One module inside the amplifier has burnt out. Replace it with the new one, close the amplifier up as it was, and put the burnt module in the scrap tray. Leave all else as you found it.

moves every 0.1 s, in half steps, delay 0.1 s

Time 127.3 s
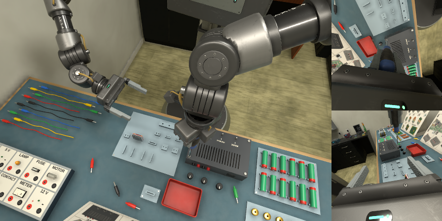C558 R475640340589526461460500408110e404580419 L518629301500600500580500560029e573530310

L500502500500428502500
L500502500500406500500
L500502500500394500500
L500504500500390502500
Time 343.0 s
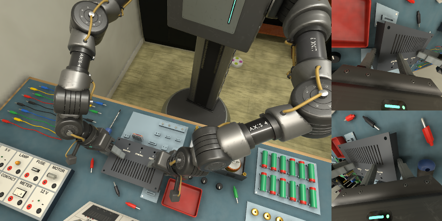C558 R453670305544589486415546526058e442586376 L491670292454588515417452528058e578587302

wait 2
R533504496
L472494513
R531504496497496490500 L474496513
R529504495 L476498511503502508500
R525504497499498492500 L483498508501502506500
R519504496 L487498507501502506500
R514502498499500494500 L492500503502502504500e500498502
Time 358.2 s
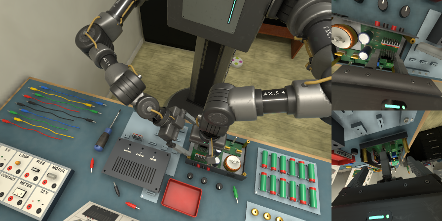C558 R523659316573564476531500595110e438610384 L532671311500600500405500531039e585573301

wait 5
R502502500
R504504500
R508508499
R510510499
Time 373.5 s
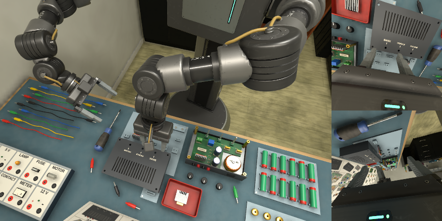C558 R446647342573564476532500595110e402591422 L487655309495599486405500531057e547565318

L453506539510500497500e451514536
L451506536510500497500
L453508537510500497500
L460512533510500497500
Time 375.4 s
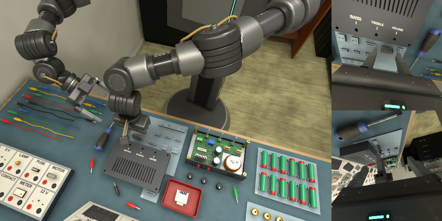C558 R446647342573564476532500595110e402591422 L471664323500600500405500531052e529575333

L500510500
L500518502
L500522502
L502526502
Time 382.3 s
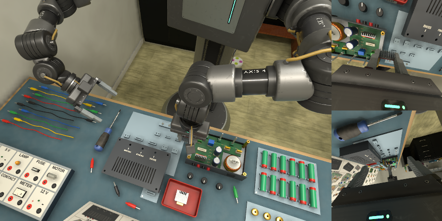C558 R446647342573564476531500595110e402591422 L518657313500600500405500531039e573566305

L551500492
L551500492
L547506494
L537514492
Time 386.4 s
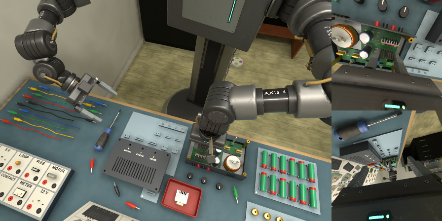C558 R446647342573564476532500595110e402591421 L532669311500600500405500531039e586573300

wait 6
L502506502
hold
L502508502
hold
L500510502
L500512502
L500514502
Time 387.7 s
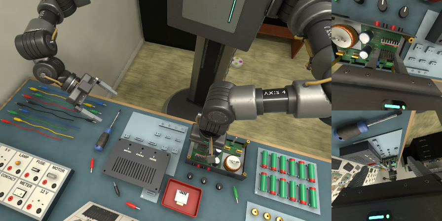C558 R446647342573564476532500595110e402591421 L532670311500600500405500531039e585573300

hold
L500516502
hold
L500518502
hold
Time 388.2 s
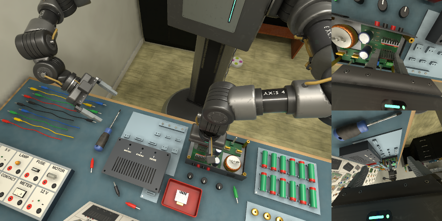C558 R446646342573565476531500595110e402591421 L532670311500600500405500531039e585574300

hold
L500510502
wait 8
L500512502
hold
hold
L500514502
hold
hold
hold
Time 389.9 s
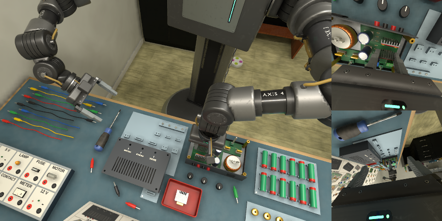C558 R446646342573565476532500595110e402591421 L532671311500600500405500531039e585574300

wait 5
L500512504
L500510504
L500508502
L500506502
L500504502
L500502502
L498500502
L498500504
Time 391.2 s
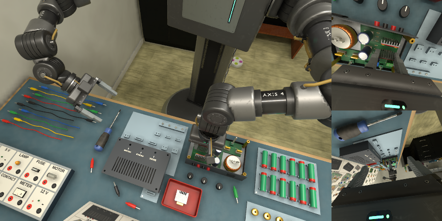C558 R446647342573564476532500595110e402591422 L532671311500600500405500531039e585574300

L500498504
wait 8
L500500504
hold
hold
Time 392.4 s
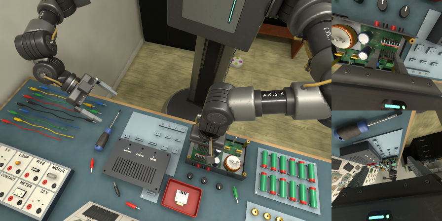C558 R446647342573565476532500595110e402591421 L532671311500600499405500531039e585574300

L500502504502500500514
L500502504502500500513
hold
hold
hold
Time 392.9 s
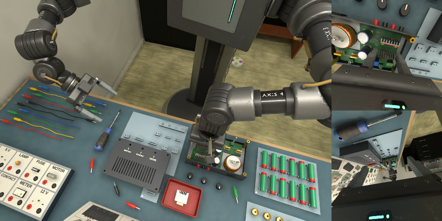C558 R446647342573564476532500595110e402591422 L532671311500600500405500531052e585575300

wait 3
R500502496496494502500 L500490500
R501504490491488505494 L500480500
R504504482487482508500 L500466498
R507502479485478510490 L502460498e503466504
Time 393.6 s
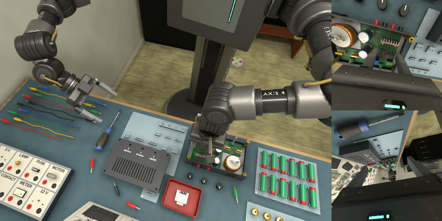C558 R446647341573565477528503596110e403590420 L532669311500600500405500531052e586573300

R505504474482476512500 L500454498
R503508474482476512496 L500454498
R503506472482476512500 L498458498
R505506472482474514496 L497464496
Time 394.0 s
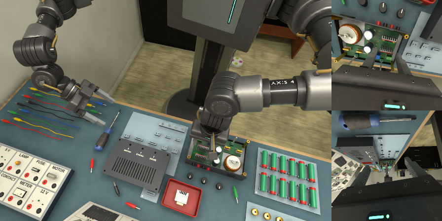C558 R447648337571568480514513598096e406587412 L532662311500600500405500531052e587567301

R505504472482474514500 L489470493500500502500
R503506474482474514496 L481476490501500506500
R503506476482476512500 L471486486503500510500
R505506478482476512497 L466494482504500515504
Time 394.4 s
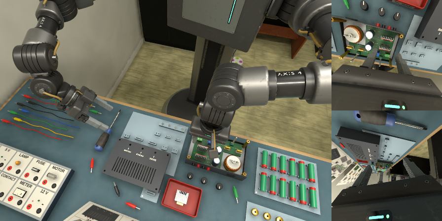C558 R448649331568572485493527596088e412583404 L530655310498600500405498531052e587563302

R505508476482476512500 L462500481504500515500
R503508474482474512496 L460500481504500515500
R505508474482474512500 L458502481504500515497
R505506474480476512496 L458502477506500517500
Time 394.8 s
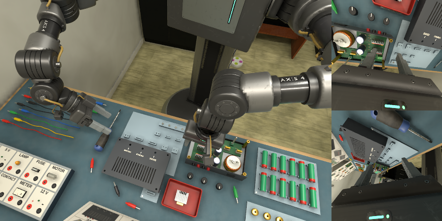C558 R448651326564576488474537589081e417580397 L523654306489599504406488531056e588565301

R505506474480476514500 L459502475506500517500
R503506474482476514496 L457500475504500517500
R501506472482474514500 L456500477504500517500
R501508472482474512496 L456500479504500517500
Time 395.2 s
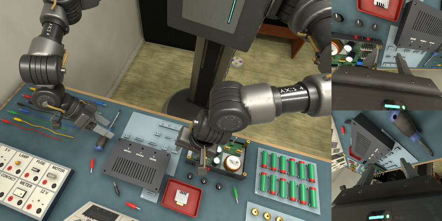C558 R449652321559580488456544578073e422578391 L514654302479597508407477530053e588569301

R501508472482476512500 L458500477504500515500
R503508472482476512496 L459502475504500515504
R503508474482476512500 L458500477504500517500
R503508474482474512496 L458500479504500517500
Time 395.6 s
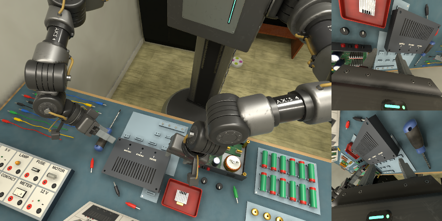C558 R449654315554583489440548563065e428576386 L506654297469594511410467529053e586572300

R505506472482474512500 L460502479504500515500
R506504470480474514496 L462506479504500515500
R505504472480476514500 L470514484503500512500
R505508474482476512500 L475520489501500508500
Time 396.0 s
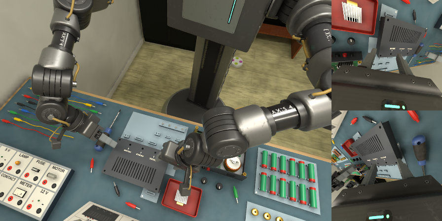C558 R450655310549586488426549545057e434576382 L498655293459590514414457528057e584576301

R505518478487480508500 L483528494501500506503e486516502
R506528485489486507500 L488536497e488518503
R505542491 L494540497e492522503
R506554497498498502503 L496544502498500500495e492530501
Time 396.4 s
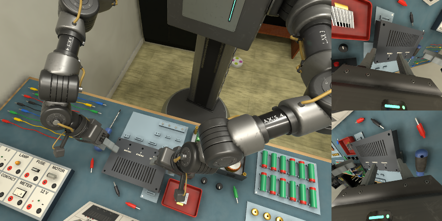C558 R451658305545588485417547530057e438576379 L494660291455588515416453528060e581580301

R504548497 L496534502
R504544502500500500495 L500534504
R500526498 L498520502
R502520500 L500518504
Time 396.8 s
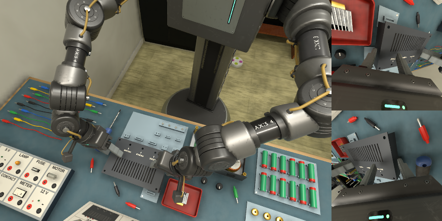C558 R452667305545588485416547528059e439584378 L493668291455588515416453528055e580585301

L498510502
R500502498
hold
R500500500
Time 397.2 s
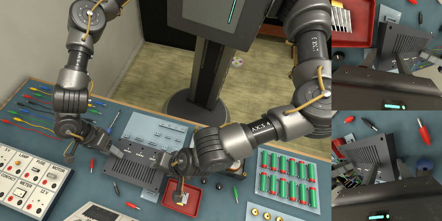C558 R452670305545588485416547528055e440586377 L493670292455588515416453528055e579587301

hold
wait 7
R502500500
R504500500 L498502500
R506500501
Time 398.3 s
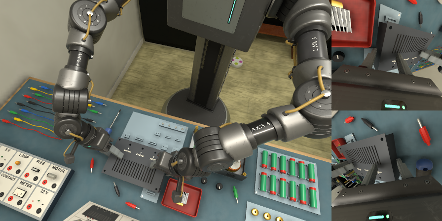C558 R452670305545588485416547528055e440586377 L493670292455588515416453528055e579587301

R506500501 L496502502
R506502501 L496502502
L496502502
R504500500 L496500503
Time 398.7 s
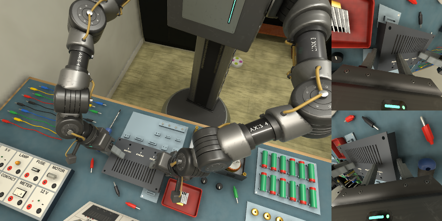C558 R453670305545588485416547528055e440586377 L492671292455588515416453528055e578587302

R506498499 L494498503502500502500
R512500499498498498500 L491496507502502504500
R518500498498496496500 L487494508501502506500
R523500497499496494500 L483492510501502506500
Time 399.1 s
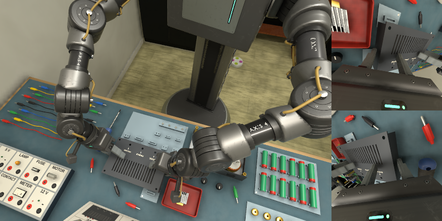C558 R454670305544588485416547528056e440586377 L492671292455588515416453528055e578587302

R527500495499496494500 L479490510501502508500
R529500493497494492500 L475488511501504510500
R533500494 L472488513
R533500492 L470490513503504512500
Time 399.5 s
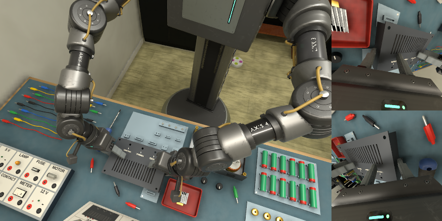C558 R454670305545588485416547527058e441586377 L491670292455588515417452528057e579587302

R535500492497496492507 L470490515503504512507
L470492515
hold
R535500494495494487500
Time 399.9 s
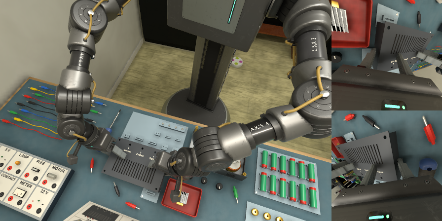C558 R454670305544589486415546527059e441585377 L491670292455588515417452528058e579587302

hold
hold
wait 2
R535498494 L470490515
R535496494 L470488515
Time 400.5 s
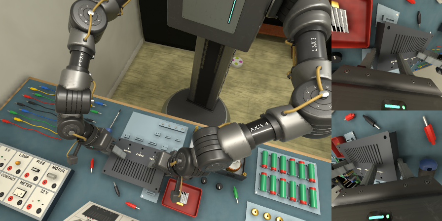C558 R454670305544589486415546527059e441585377 L491670292455588515417452528058e579587302

R535494494 L470484515
R535490494 L470484515
R533488494 L470484515
R533488494 L472484515
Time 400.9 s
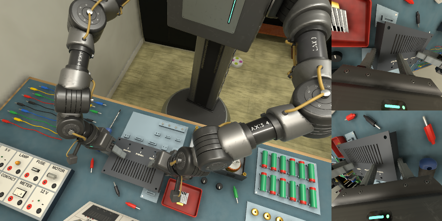C558 R454669305544589486416546527059e441585377 L491669292455588515417452529058e579586302

R533492494 L470482515
R533492494 L470484515
L470486515
R533494494 L472488515
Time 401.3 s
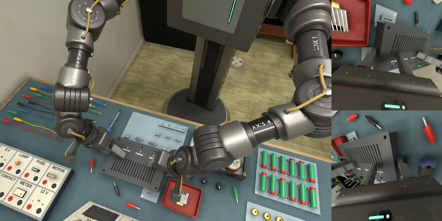C558 R454668305544589486416546527059e440584377 L491667292455588515417452528058e579585301

hold
hold
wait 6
R533492496 L472482513
R533484496 L472474513
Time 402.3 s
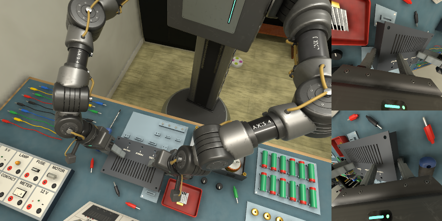C558 R454668305544589486416547527059e440583377 L491667292455588515417452528058e579585301

R533472494 L472464513
R535464492 L474458515
R535458492 L472454515
R533458494497496490500 L470454515
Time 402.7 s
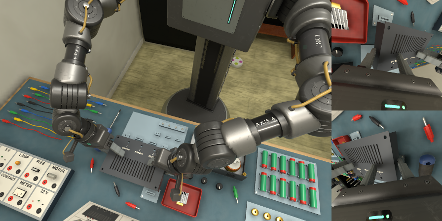C558 R454663305544589486416547527059e439580378 L491663292454588515417452528058e580582301

R531458494 L468454514
R531458494 L470452515
R535460494 L474452515
R539462495 L478456513
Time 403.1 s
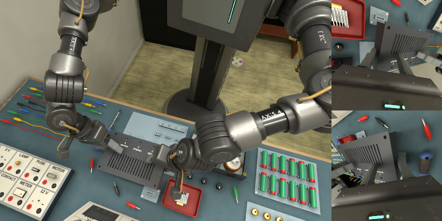C558 R454656305544589486415546527059e439575378 L491655292455588515417452528058e580578301

R547468496 L486464514
R553474496 L492472515
R559484497 L500480518
R565490498 L506484519
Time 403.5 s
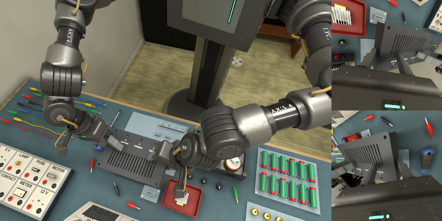C558 R455651305544589486416546527059e438571379 L493650292455588515417452528058e583574301

R568492500 L508488519
R570494502 L510488519
R570494504 L510490521
R570496502 L510490521
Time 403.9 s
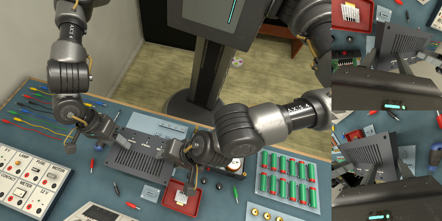C558 R463649306544589486415546527059e437569380 L500648293455588515417452528058e591574300

R570496500495496487500 L512492520e541504497
R573496499 L516492516
R573496499 L514492516
R573494499 L514494518
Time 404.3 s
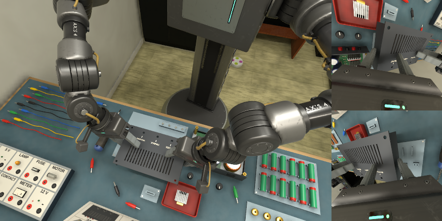C558 R469649307544589486416546527059e437569380 L507648294455588515417452528058e598573299

R570494500 L512492520
R570494500 L510492521
R572496501493496489500 L510492519
R572496501 L510494517
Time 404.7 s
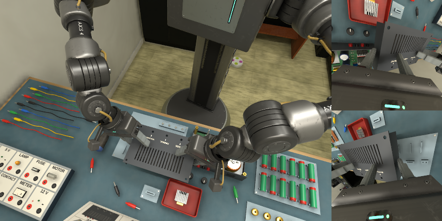C558 R478649308544589486416546527059e438569380 L515648295455588515417452528058e606573299

R572492501 L510494517503502512500
R572492501 L510494519
R574494501 L510492519
R575494499 L510492517
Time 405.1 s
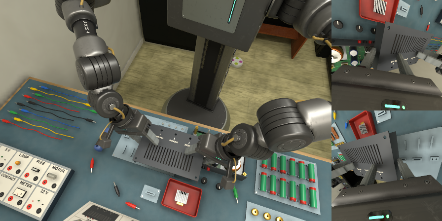C558 R484649309544589485416546527059e438569379 L522648296455588514417452528058e614573300

R575494499 L508494517
R573494499496496485500 L508494517
R572494501 L508494517
R572494501 L508492519
